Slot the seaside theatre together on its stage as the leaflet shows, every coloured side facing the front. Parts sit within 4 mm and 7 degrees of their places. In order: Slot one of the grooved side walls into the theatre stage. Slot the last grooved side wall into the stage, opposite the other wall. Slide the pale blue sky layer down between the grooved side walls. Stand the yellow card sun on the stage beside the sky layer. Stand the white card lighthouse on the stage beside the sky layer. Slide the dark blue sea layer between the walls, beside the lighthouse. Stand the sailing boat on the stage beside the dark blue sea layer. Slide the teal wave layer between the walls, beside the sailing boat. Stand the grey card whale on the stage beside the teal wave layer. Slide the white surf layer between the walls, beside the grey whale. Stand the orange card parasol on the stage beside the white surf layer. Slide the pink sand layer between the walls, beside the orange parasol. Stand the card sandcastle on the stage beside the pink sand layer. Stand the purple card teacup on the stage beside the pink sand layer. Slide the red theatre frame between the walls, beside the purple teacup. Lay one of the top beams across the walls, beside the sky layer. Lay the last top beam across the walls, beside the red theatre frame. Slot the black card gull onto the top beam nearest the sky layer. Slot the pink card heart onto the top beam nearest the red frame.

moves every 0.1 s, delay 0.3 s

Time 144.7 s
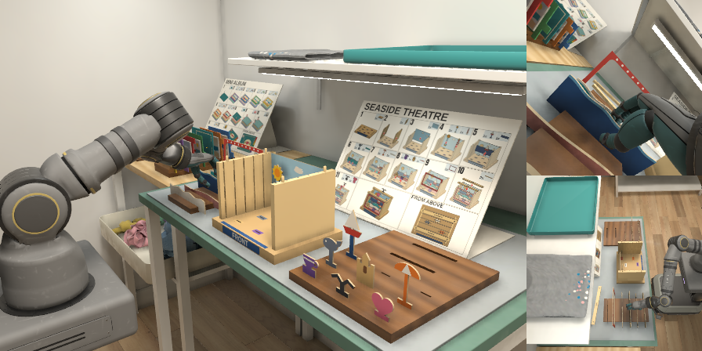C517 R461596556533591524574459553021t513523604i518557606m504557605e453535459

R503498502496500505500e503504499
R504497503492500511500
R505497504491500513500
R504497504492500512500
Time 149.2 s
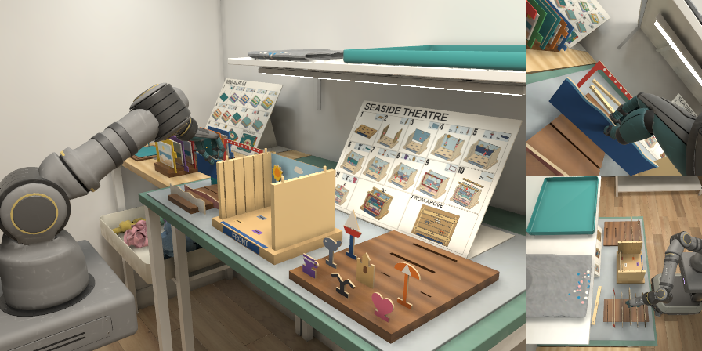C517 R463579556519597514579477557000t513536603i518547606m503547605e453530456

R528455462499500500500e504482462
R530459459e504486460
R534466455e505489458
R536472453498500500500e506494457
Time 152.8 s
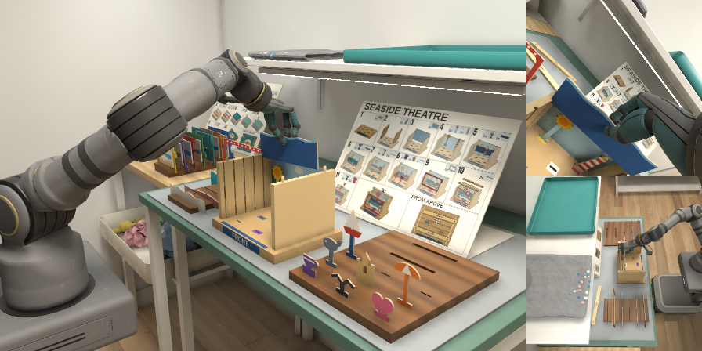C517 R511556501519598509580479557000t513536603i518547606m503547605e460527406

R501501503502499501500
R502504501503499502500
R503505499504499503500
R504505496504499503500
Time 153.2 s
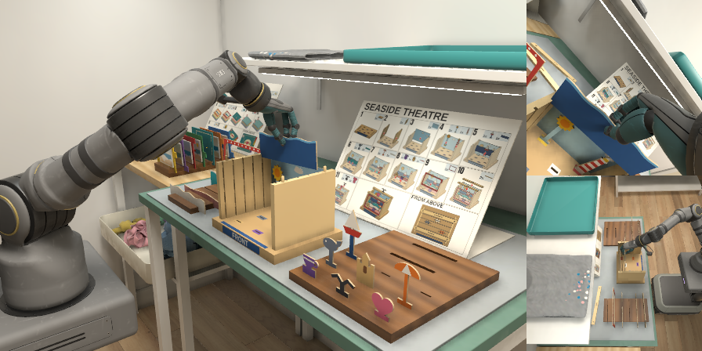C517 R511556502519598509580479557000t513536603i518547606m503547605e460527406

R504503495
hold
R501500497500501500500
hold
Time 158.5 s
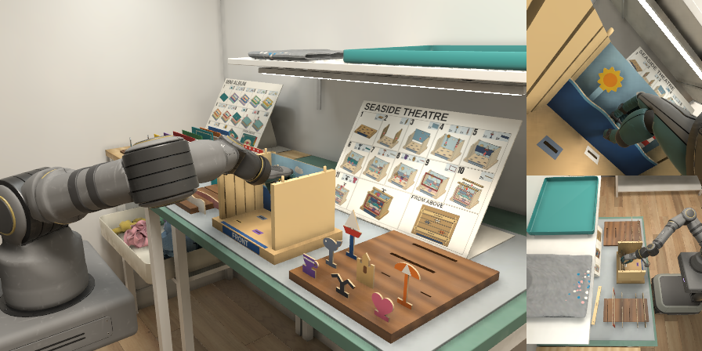C517 R512591501527594522577465553005t511531604i518551606m503548605e465542398

Rt501497501i500500499m500507501
Ri500499500
R501499500m500505501
R500497500t501500500
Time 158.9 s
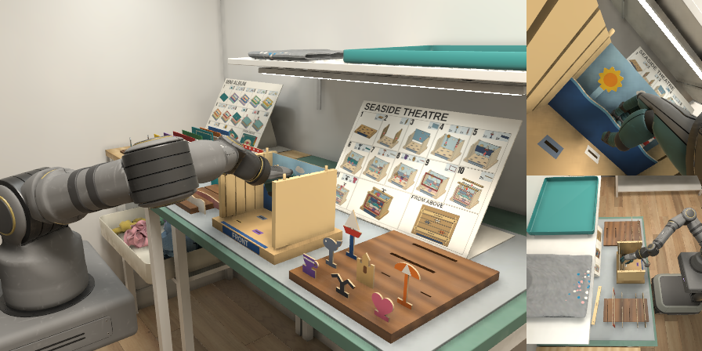C517 R511591501527594522577465553015t512526604i518555606m503553605e465542398

R500492500
R500485500m500503500
R499478499m500502500
R496472497
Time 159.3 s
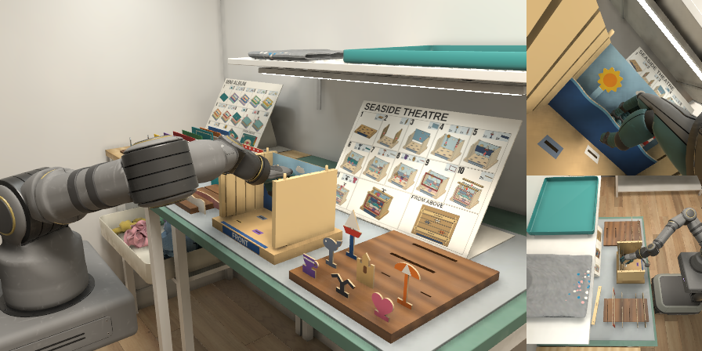C517 R511590501527594522577465553017t512525605i518554606m503555605e465542398

R495466495m500501501e491485494
R494462495e490484493
R495470496m500498500
R497483498m500497500
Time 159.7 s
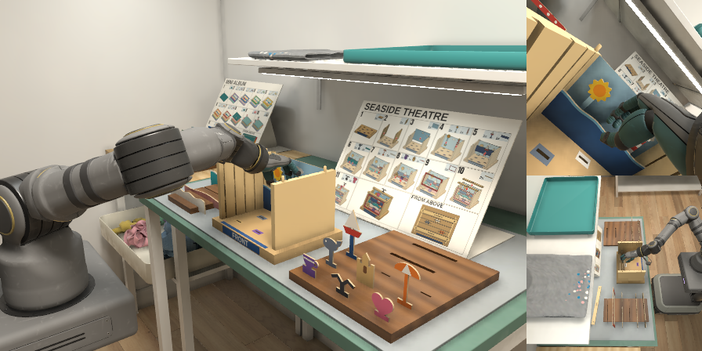C517 R510583500527594522577465553017t513525605i518554606m503556605e463539398

Rm500497499
hold
hold
R504492493t500496500i500504500m500504500
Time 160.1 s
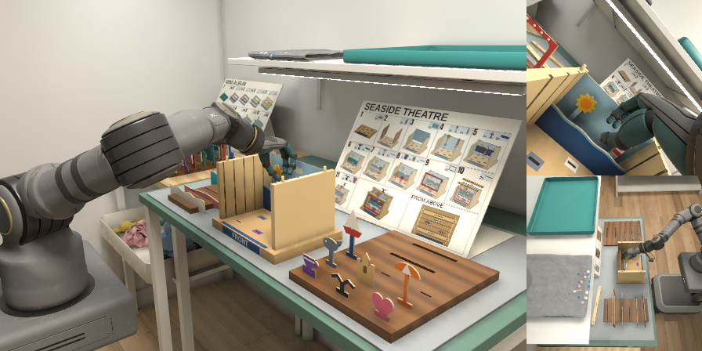C517 R509574499527594522577465553016t513525605i518554606m503555606e460534396

R509485484499500501500t500495500i500505500m500505500
R516477473497500503500
R521473466495500504500e488496483
R527472460495499504500e490500483
R531476456495499505500e493505484
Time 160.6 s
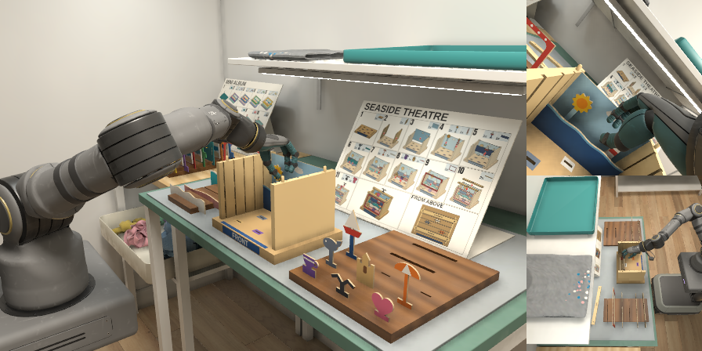C517 R510571497527594522577466554021t513523605i518556606m503557605e459533394

R536485453496499504500e495509484
R538496452497500503500e497514485
R538509452e498519484
R536520454e499522485
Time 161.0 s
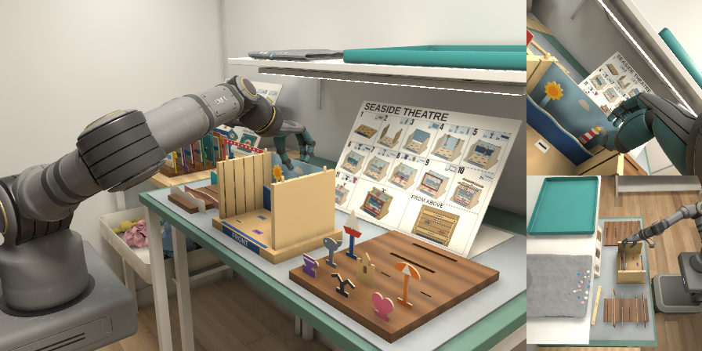C517 R518562483522596517578473556025t512521605i518558606m503559605e455533388

R533528458499500500500e499524485
R529532462
R523532469
R517531476
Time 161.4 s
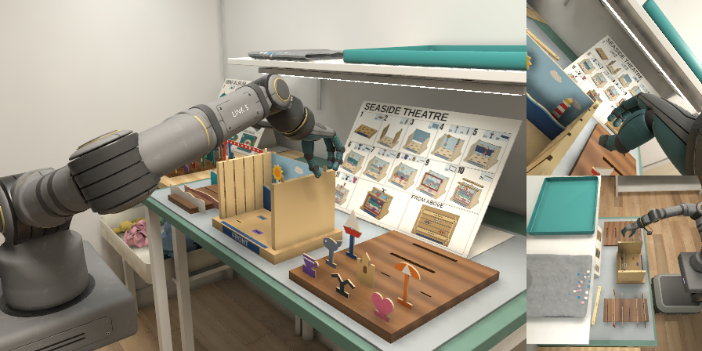C517 R531564467519597514579476557025t512520605i518559606m503559605e454539383

R510529486
R504528494
R501525499e500512497
R500519500
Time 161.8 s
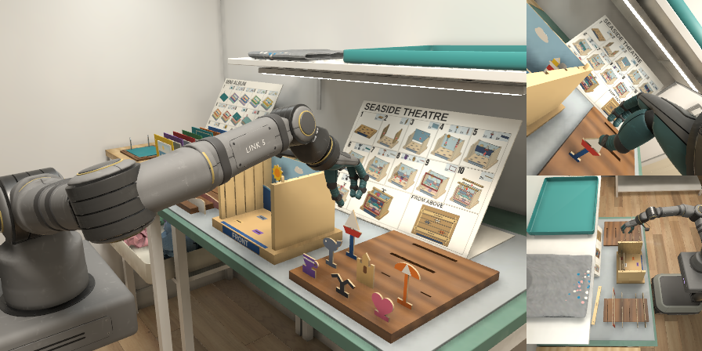C517 R539575455519597514579477557025t512520605i518559606m503559605e454546379

R500511500
hold
hold
R500500501
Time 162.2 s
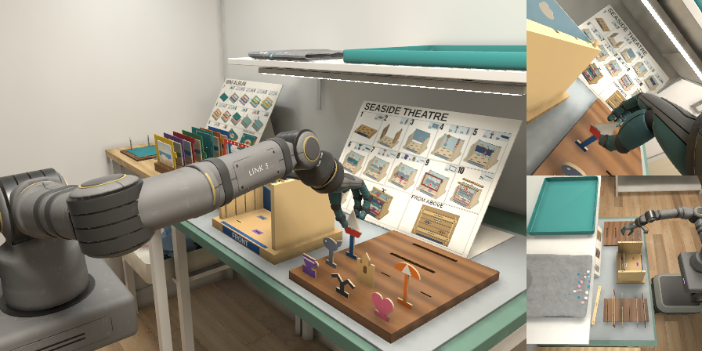C517 R540584453519597514579477557025t512520605i518559606m503559605e454550378

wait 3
Rt501508500i500495500m500494500
Rt502517498i500492500m500490500
Ri500491500m500490500
Ri500492500m500494500
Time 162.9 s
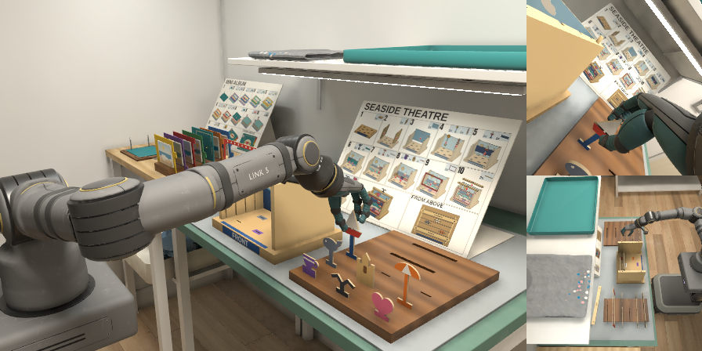C517 R540585453519597513579477557025t512521605i518558606m503558605e454551378

Ri500495499
Rt500504500
Rt500506499i500496498m500498499
Rt500508498i499495498m500497499
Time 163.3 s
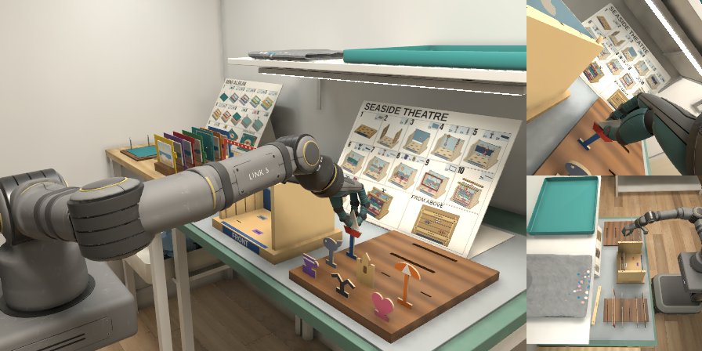C517 R540585453519597513579477557001t514536603i518549606m503549606e454551378

Rt500508497i499493498
Rt499509496i499492498m500496498
Rt500510495i499490498m500495498
hold
hold
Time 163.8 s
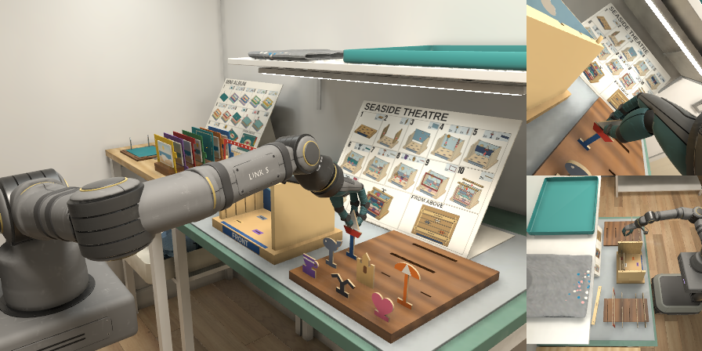C517 R540585453519597513579477557000t514537604i518548606m503549606e454551378

R500499500
R500497500
R500494500
R500491500
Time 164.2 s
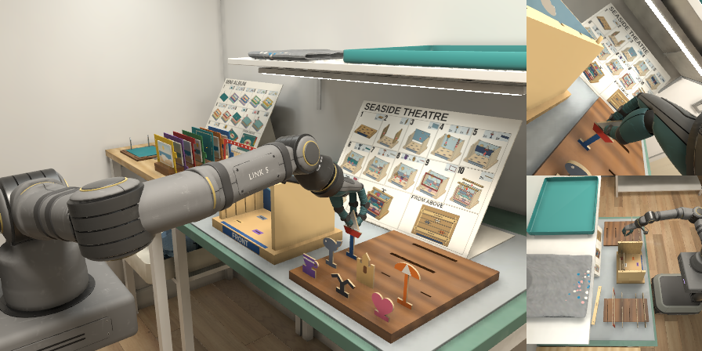C517 R540585453519597514579477557000t513537603i517547606m503548605e454551378

R500489500
R500488500
hold
hold
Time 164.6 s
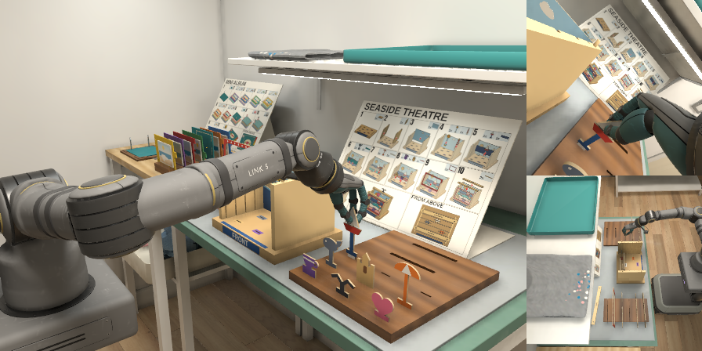C517 R540583453519597514579477557000t513536603i517547606m503547605e454550378

hold
hold
R500488501
R499475502
R496460505501500500500e501487505
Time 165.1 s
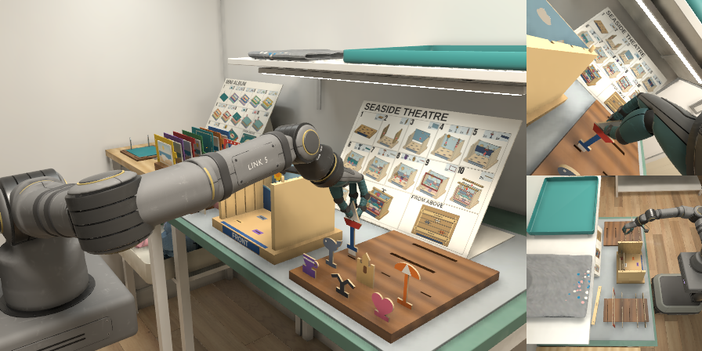C517 R540580453519597514579477557000t513536603i517547606m503547605e454548378

R493451509501500501500e501485507
R488444515502499501500
R483443520502499502500
R476445526
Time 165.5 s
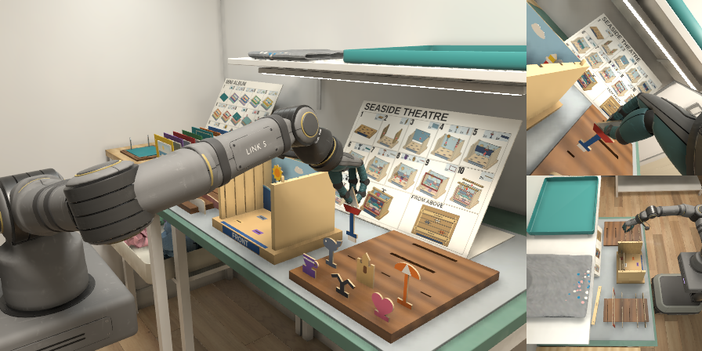C517 R540571454519597514579476557000t513536603i517547606m503547605e454546379

R471450530501500502500
R465459536502499502500e497476514
R461470539e497480513
R459488543502499502500e498485511
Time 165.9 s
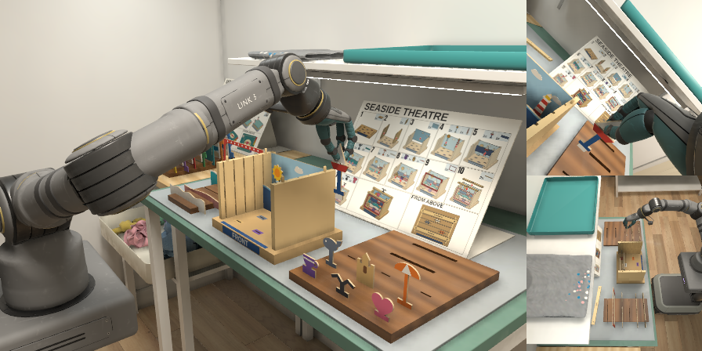C517 R533552461517597516579477557000t513536603i517547606m503547605e454538383

R460506544502499502500e499489509
R467526543503499502500e502495507
R475540539504499502500e505501507
R485551532504499503500e509507506
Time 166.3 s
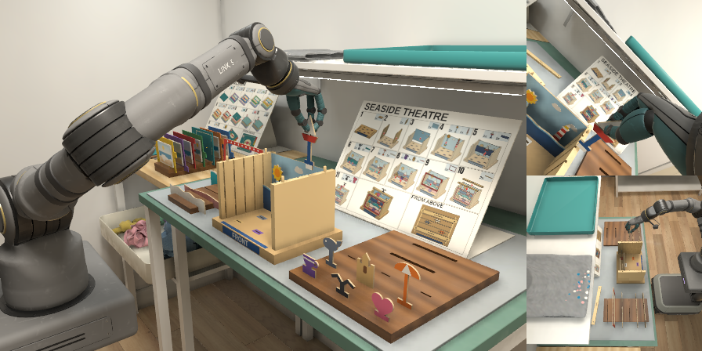C517 R520543475515597518579477557000t513536603i517547606m503547605e453530387

R492555526504498504500e511512506
R498553520504498503500e512514505
R501547515503499503500e511514505
R503538510503499502500
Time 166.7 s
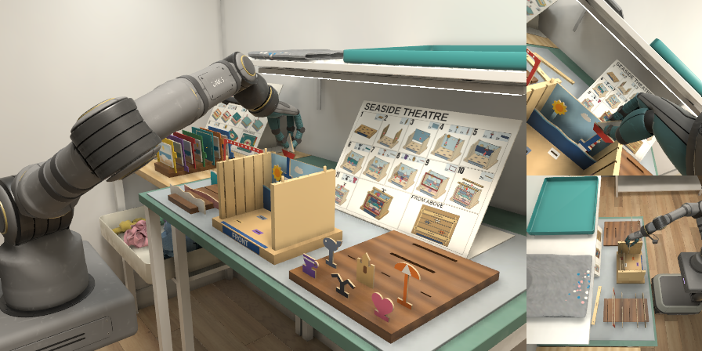C517 R511557488512597522579477557000t513537603i517547606m503547605e454529390

R504530506
R503523503
R501517501
R500514500
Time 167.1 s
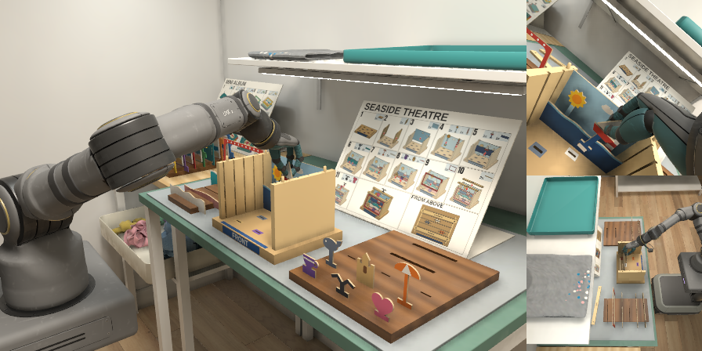C517 R512573494509596526579477557000t513537603i517547606m503547605e458534392

R500511500
R501507500
hold
hold
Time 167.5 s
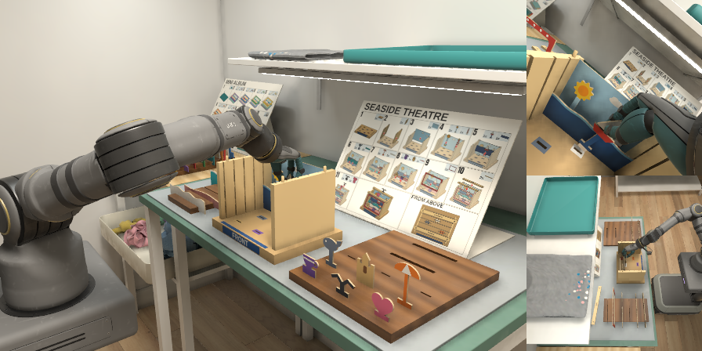C517 R512579494509596527579477557000t513537603i517547606m503547605e459536392

R500500500
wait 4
R499500501
R498501501
hold
R499502500
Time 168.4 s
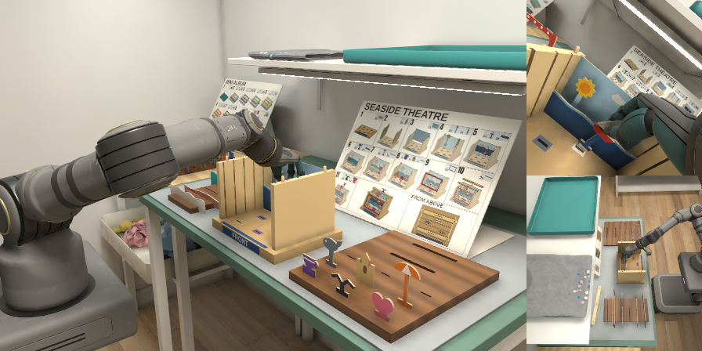C517 R512580494509596527579477557000t513537603i517547606m503547605e460536392

R500502500
R501502500
R501502499
R501502500499500500500
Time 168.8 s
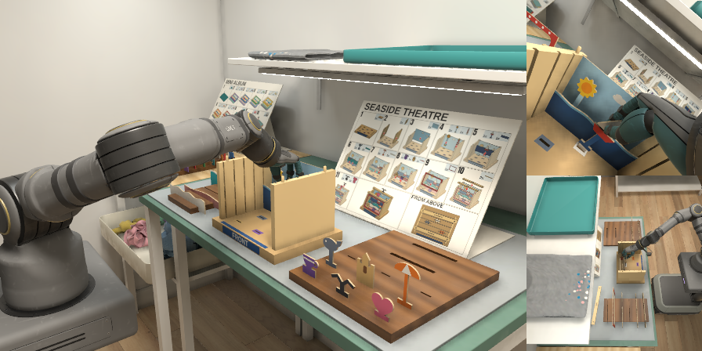C517 R512581494509596527579477557000t513537603i517547606m503547605e460536392

R499503502497500498500
R498503504495500497500
R496503505494499496500
R496503505494499496500
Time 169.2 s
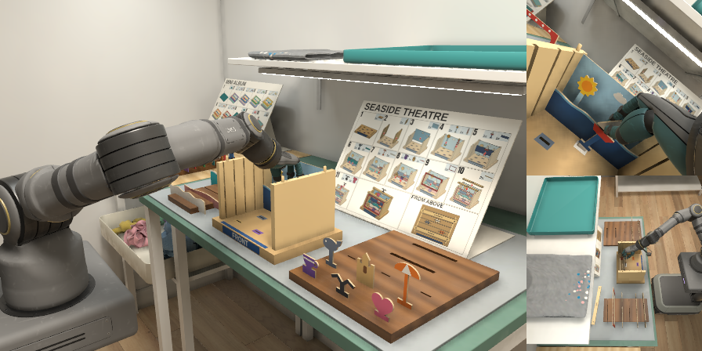C517 R512582494509596526579477557000t513537603i517547606m503547605e460536392

R496503506494500496500
R498504505495500497500
R499503503
hold
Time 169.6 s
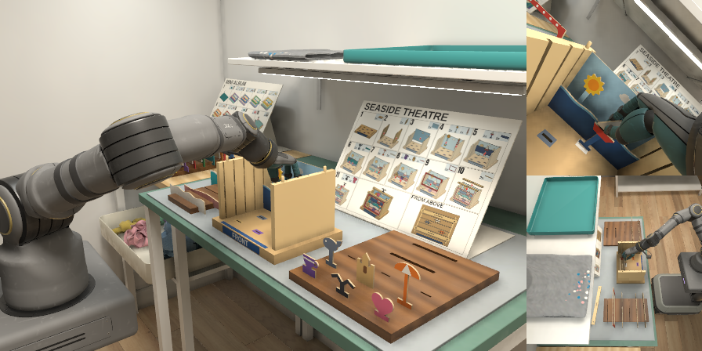C517 R511583496513597520577478559000t513537603i517547606m503547605e460534395

R500501500
hold
hold
Rt499491501i502508501m500504500
Rt499486501i503508501m500506500
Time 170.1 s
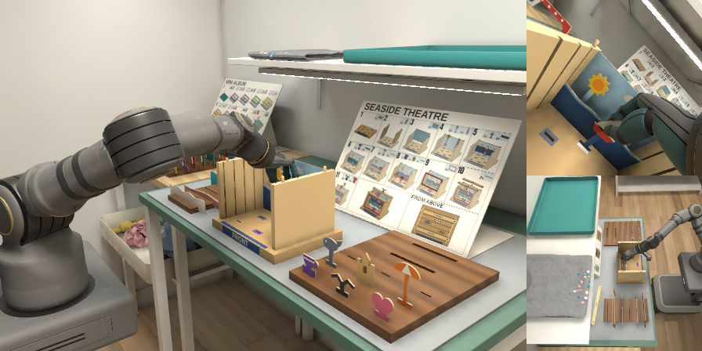C517 R510584497515598516577478560000t513537603i517547606m503547605e460533397

Rt499485500i503508501m500507500
Rt499492500i501504499m500502500
Rt500501500i499498498m500498500
Rt500505501i498495498
hold
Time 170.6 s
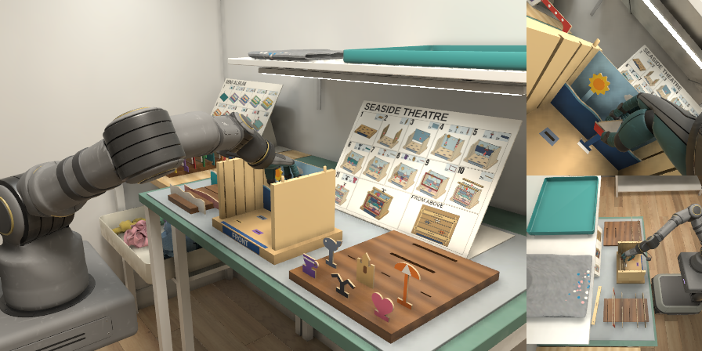C517 R510584497515598516577478560017t512524604i520555607m503553605e461533397

hold
hold
Rt500501500
hold
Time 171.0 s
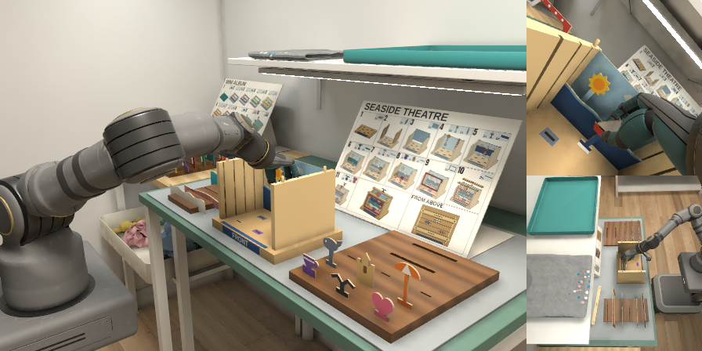C517 R510584497515598516577478560010t512527604i518551605m503551605e461533397

hold
R499489500t500494500i500506500m500505500e499499499
R499477500e497495499
R496466502e495490501
R492461508e494486505
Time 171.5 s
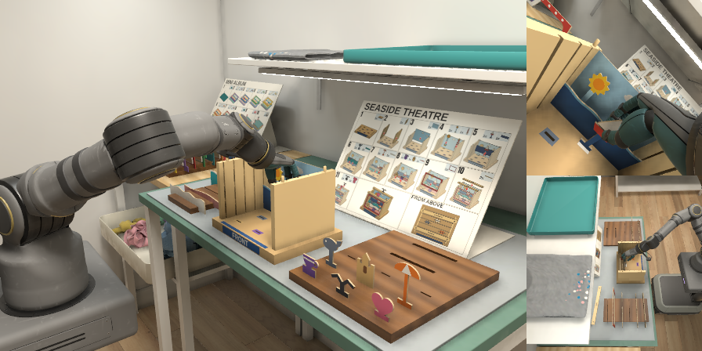C517 R510584497515598516577478560009t512528605i518550605m503551605e461533397

R482460519499501499500e495482514
R471462530e497480524
R463468540e497479533
R460475546500501499500e498481540
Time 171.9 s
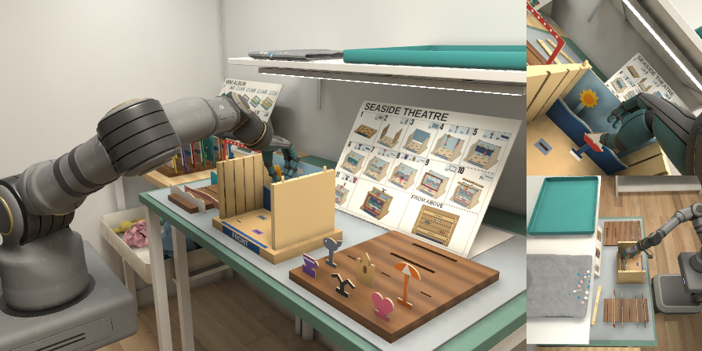C517 R508573498515598516577478560020t512523604i518556605m503555605e459530398

R459485551e498485546
R460496554500501499500e499490551
R463508556e499496554
R466517556e499502557
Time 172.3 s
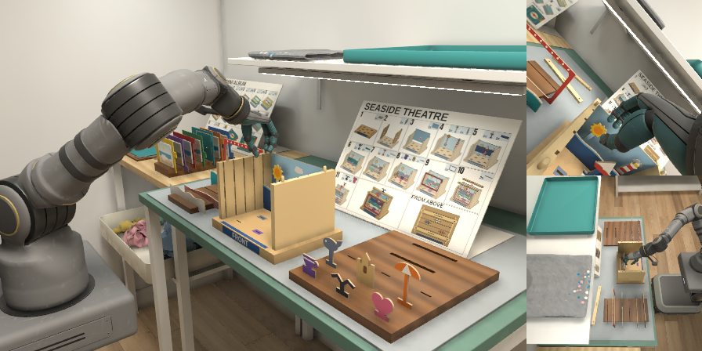C517 R496562512516598515578478559020t512523604i518556605m503555605e458523408

R470524555e498509557
R472529554500501499500e497515557
R474533554
R476536553
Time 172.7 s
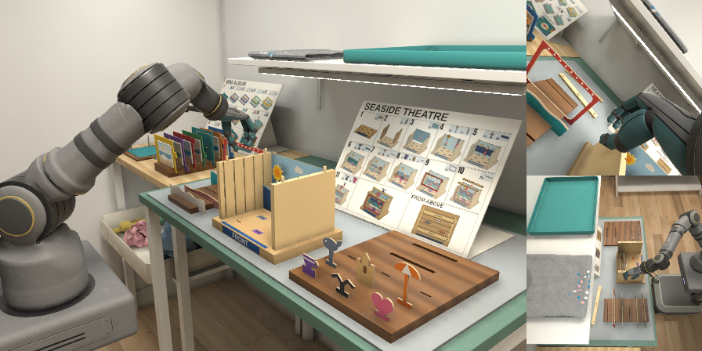C517 R483565532517598514578478559020t512523604i518556605m503555605e458521426

R477538552500501499500
R478539550e484532553
R480538547e482535549
R483537541
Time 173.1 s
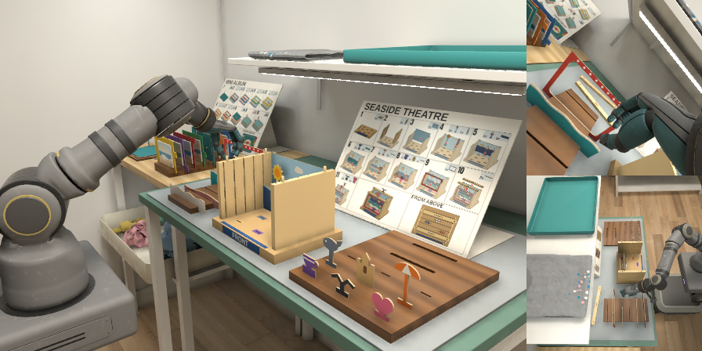C517 R474576551517597514578478558020t512523604i518556605m503556605e456527447

R488534530501500499500
R492531520
R497526510
R499521503
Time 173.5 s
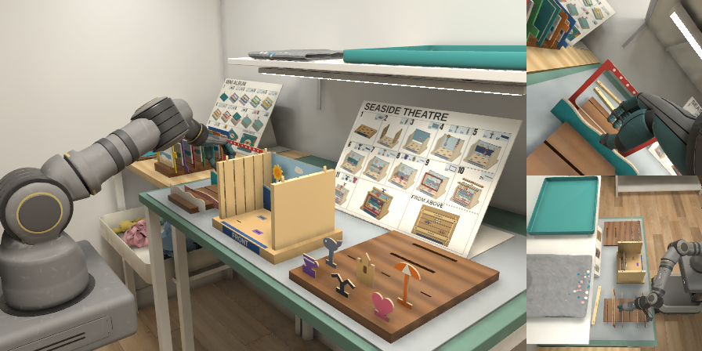C517 R468589567518597513579478557020t512523604i518556605m503556605e450538464

R501513500
R501506499500500500500
hold
hold
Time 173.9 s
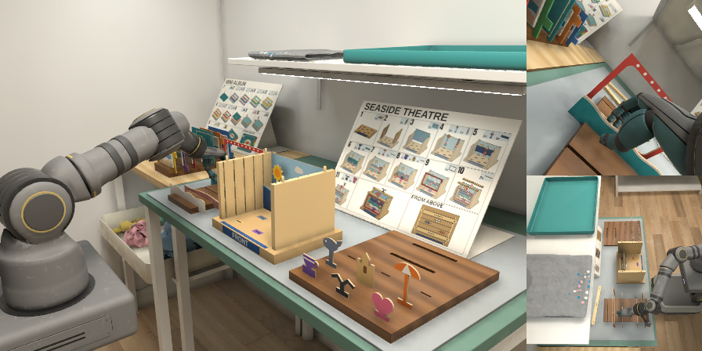C517 R466598571519597514579477557020t512523604i518556605m503556605e447544470

Rt501507500i500494500m500493500
Rt502515498i500492500
Ri500492500
Ri500495500m501497500
hold
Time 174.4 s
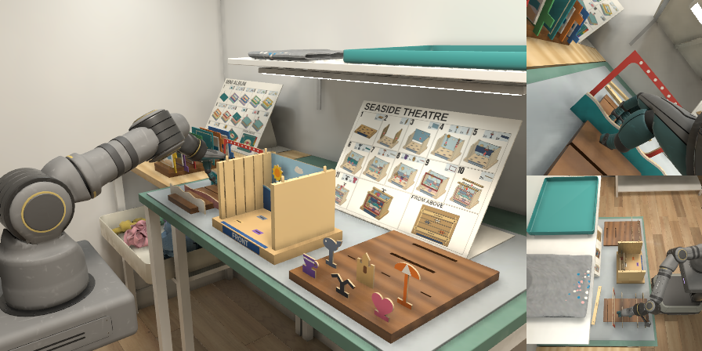C517 R466599571519597514579477557018t512524605i518555605m503554605e447545470

Rt500505500i500497500
Rt500507499i500495499m500498499
Rt500509498i500494498m500497499
Rt500510496i499493497m499496498
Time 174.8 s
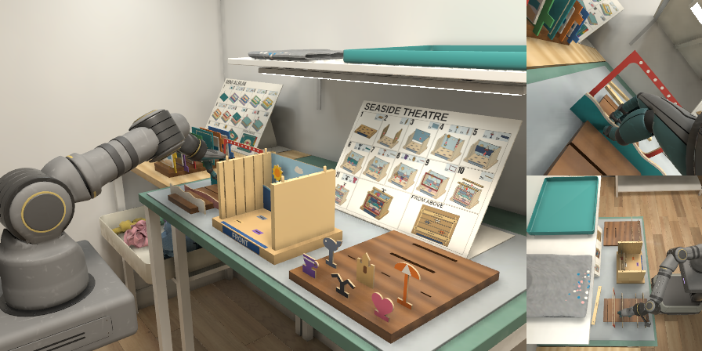C517 R466599571519597514579477557001t514535603i518548606m504549606e447545470

Rt500511495i499492496
Rt500511494i499491496m500495498
hold
hold
R501498499
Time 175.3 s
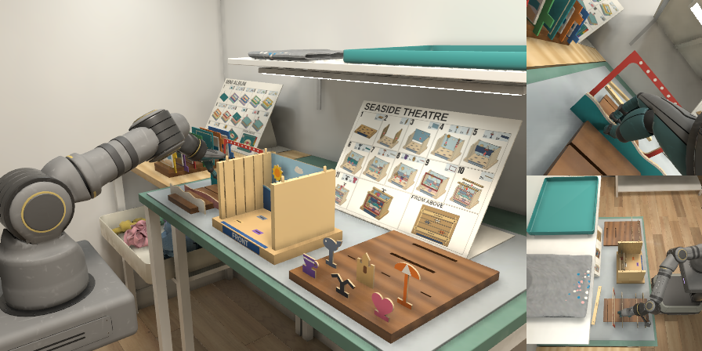C517 R466599571519597514579477557000t514537604i518548606m503548605e447545470

R501496499
R501493500
R501490500
R500487500
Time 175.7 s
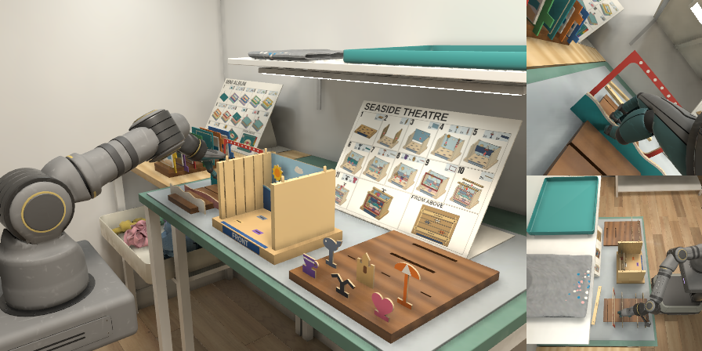C517 R466599571519597514579477557000t513537603i518548605m503548605e447545470

R500487499
R501491499
R501495499
hold
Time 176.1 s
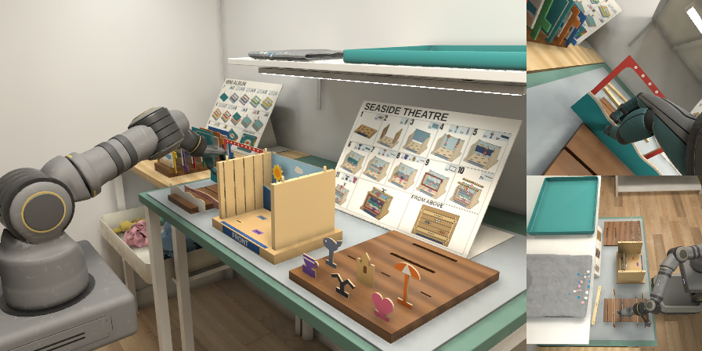C517 R466596571519597514579477557000t513537603i518548605m503548605e447544470

hold
hold
R500497499
R500493499
R500489499
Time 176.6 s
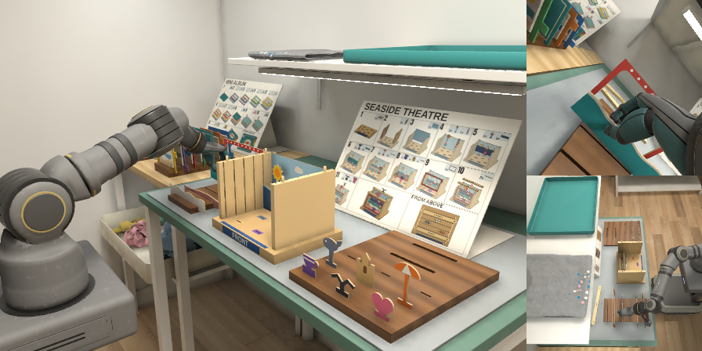C517 R466594571519597514579477557000t513537603i518548605m503548605e447543470

R501486499
R501485499
R501485499e500498499
R500488499
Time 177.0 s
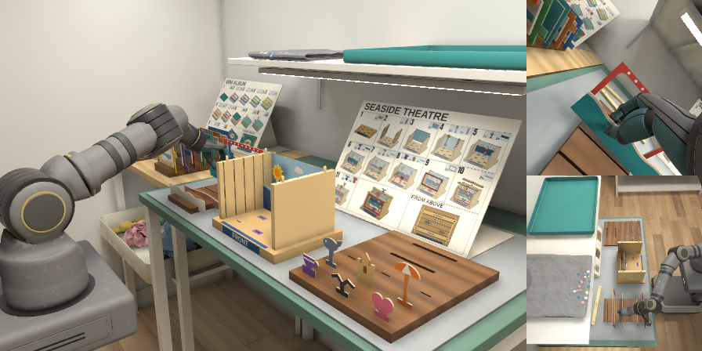C517 R466592571519597514579477557000t513537603i518548605m503548605e446542470

R501491499
hold
hold
hold
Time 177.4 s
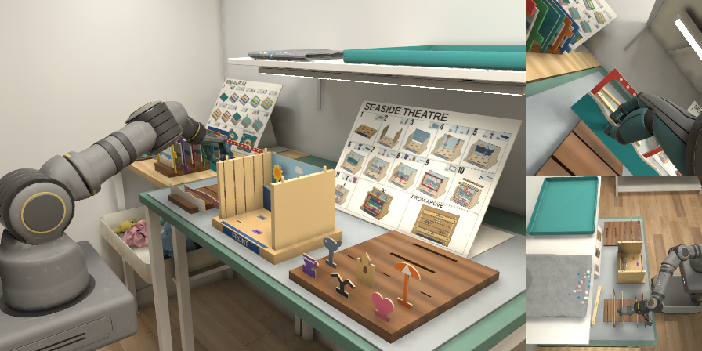C517 R466587571519597514579477557000t513537603i518548605m503548605e446541469

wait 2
R500488498
R500475495
R501460489499500499500
R504451481
